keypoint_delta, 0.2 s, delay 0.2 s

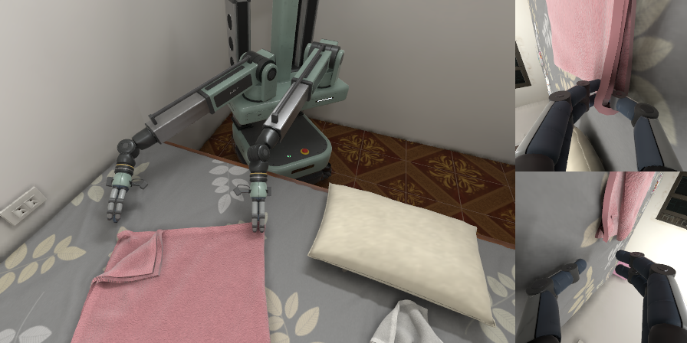R -464 726 475, -1 40 -91, 37 -85 -38, 40, tips 0 -30 146, 12 28 147, -12 28 147. L 11 737 446, 0 60 -80, 0 80 60, 0, tips 0 11 146, 12 -6 147, -12 -7 147. Camera 775, 1 73 69, 100 -1 0

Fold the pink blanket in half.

R578465505476532526455496495t500490500i500510500m500510500 L504500500501501501501501501t500469482i500523488m500524487
